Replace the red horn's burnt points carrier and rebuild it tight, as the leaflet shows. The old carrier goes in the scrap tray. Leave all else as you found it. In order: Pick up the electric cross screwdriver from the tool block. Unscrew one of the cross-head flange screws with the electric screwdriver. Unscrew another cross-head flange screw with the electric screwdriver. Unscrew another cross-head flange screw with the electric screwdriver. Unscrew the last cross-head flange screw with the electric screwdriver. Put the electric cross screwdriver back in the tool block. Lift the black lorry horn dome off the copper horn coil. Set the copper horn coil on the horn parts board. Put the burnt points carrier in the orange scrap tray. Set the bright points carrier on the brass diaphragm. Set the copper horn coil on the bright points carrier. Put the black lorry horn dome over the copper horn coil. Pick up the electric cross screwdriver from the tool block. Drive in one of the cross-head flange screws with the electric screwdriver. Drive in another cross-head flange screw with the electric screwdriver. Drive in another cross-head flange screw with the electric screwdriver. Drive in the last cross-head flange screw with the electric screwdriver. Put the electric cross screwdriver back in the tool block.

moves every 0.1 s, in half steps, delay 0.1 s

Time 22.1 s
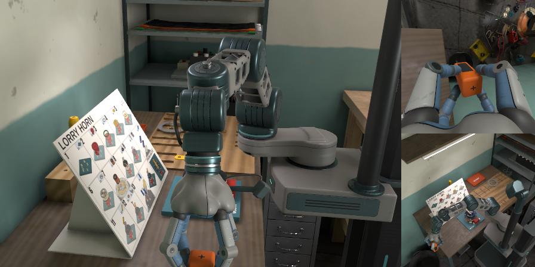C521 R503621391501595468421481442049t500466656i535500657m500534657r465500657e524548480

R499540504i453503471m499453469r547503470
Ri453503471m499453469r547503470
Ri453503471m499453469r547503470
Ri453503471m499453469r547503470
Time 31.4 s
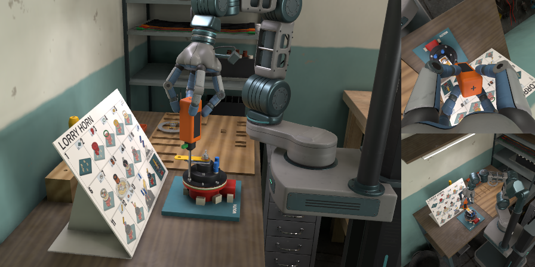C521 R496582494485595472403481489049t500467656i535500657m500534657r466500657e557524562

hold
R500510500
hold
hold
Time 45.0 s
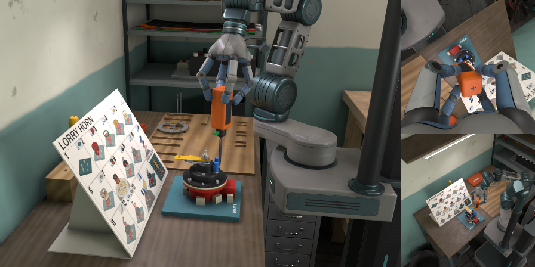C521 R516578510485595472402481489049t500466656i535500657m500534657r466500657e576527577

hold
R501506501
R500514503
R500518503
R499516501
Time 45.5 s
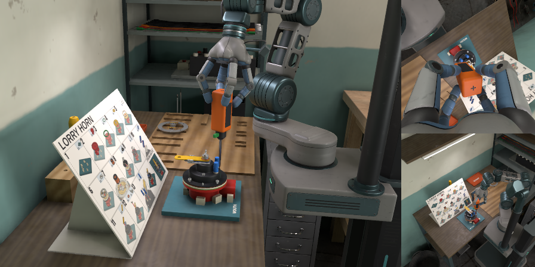C521 R516581510485595472402481489049t500466656i535500657m500534657r466500657e576527578

R500514500
R501510501
R501512501
R500514500
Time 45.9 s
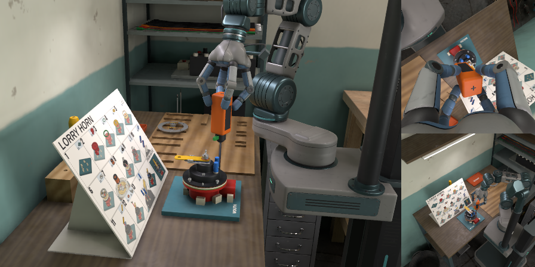C521 R516582510485595471402481489049t500467656i535500657m500534657r466500657e577528578

hold
hold
hold
R500510500
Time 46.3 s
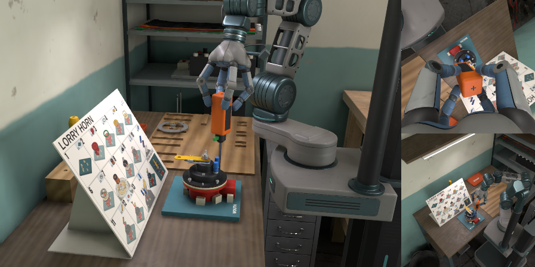C521 R516582510485595471402481489049t500467656i535500657m500534657r466500657e576528578

hold
hold
hold
R500510500
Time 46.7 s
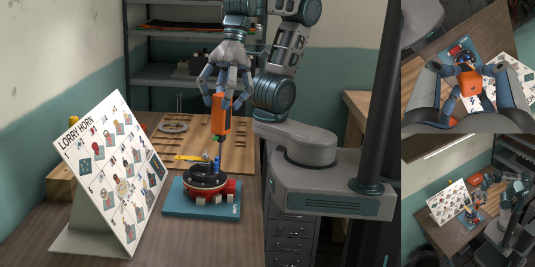C521 R516582510485595471402481489049t500467656i535500657m500534657r466500657e576528578

hold
hold
hold
hold
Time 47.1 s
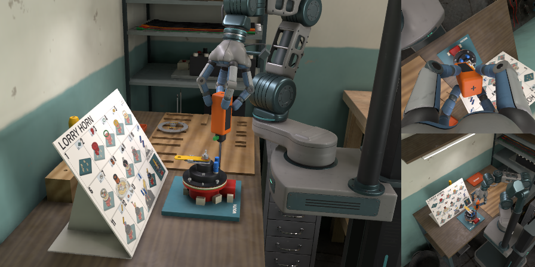C521 R516582510485595471402481489049t500467656i535500657m500534657r466500657e576528578

R500510500
hold
hold
hold
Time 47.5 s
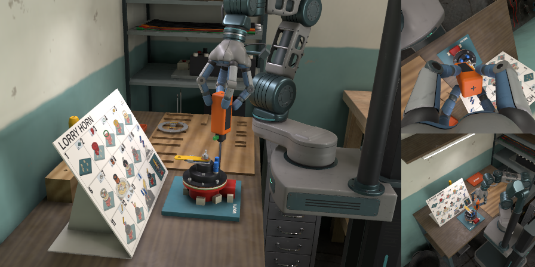C521 R516582510485595471402481489049t500467656i535500657m500534657r466500657e576528578

hold
hold
hold
R499512501
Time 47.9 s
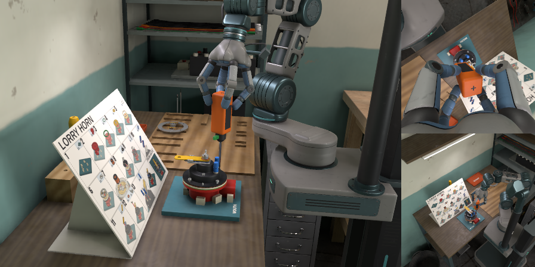C521 R516582510485595471403481489049t500467656i535500657m500534657r466500657e576528578

hold
R500512500
R500512500
hold
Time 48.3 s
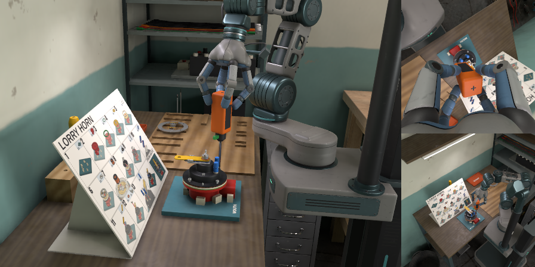C521 R516582510485595471402481489049t500467656i535500657m500534657r466500657e576528578

hold
hold
hold
hold
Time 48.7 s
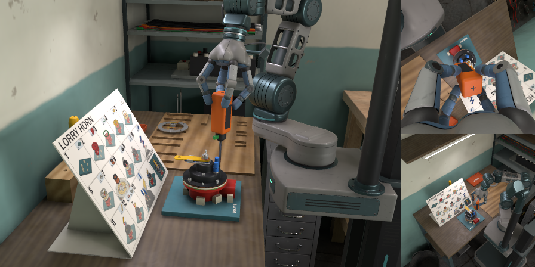C521 R516582510485595471402481489049t500467656i535500657m500534657r466500657e576528578

hold
R499496501
R497482503
R489478509
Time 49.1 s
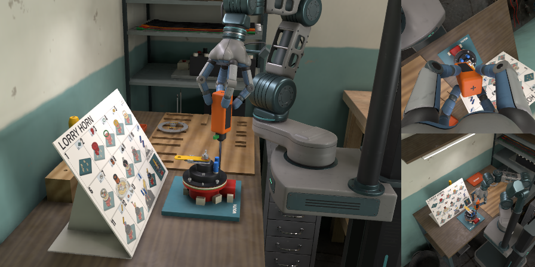C521 R516580510485595472402482489049t500466656i535500657m500534657r466500657e576527577

R481484521
R466492529
R452494530
R444498512501502501500
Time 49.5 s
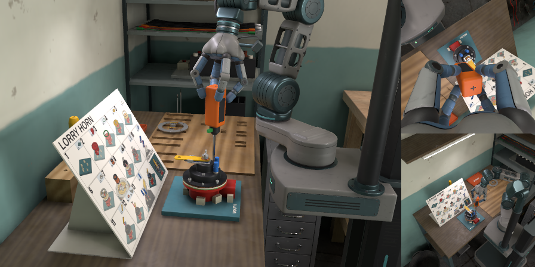C521 R509578515485595472402482489049t500466656i535500657m500534657r466500657e576525572

R441500491
R451500477
R463500478500500500500
R481498488
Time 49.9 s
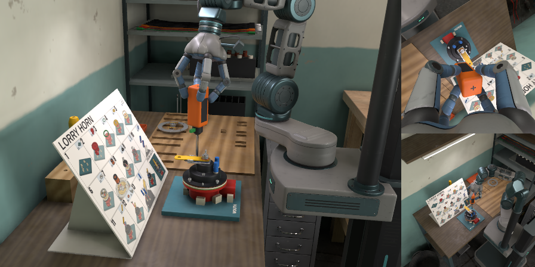C521 R499578513485595472402482489049t500466656i535500657m500534657r466500657e569524569

R493498496
hold
hold
hold
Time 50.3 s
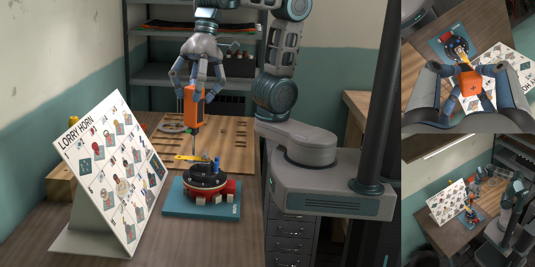C521 R498578512485595472402481489049t500466656i535500657m500534657r466500657e566523567

R501506499
R500514500
R500518500
R500518500
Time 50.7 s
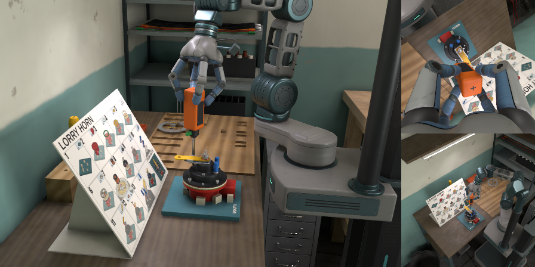C521 R498581512485595472402481489049t500466656i535500657m500534657r466500657e566523568

R503514500
R503510500
R500512500
hold
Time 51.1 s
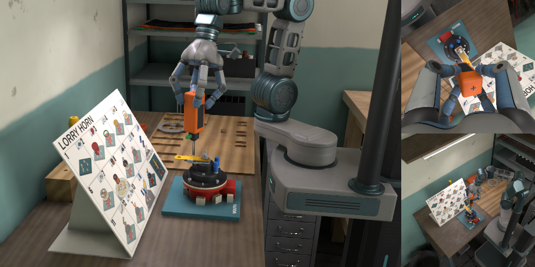C521 R498582512484595472402481489049t500467656i535500657m500534657r466500657e567523568

R500514500
hold
hold
hold
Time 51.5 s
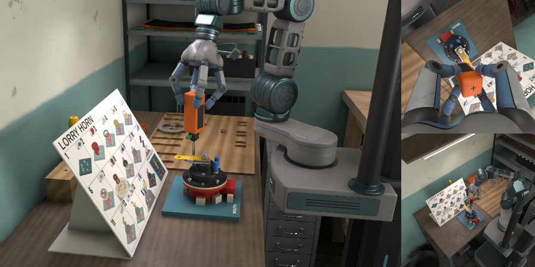C521 R498583512484595472402481489049t500467656i535500657m500534657r466500657e567524568

hold
R499510499
hold
hold
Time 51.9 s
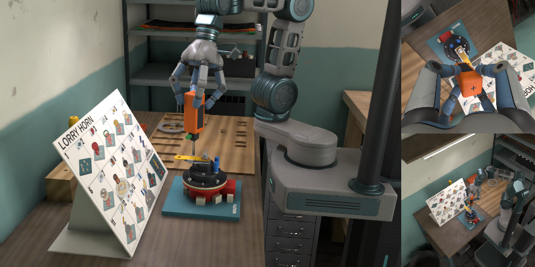C521 R498582512484595472402481489049t500467656i535500657m500534657r466500657e567524568

R500510500
hold
hold
hold
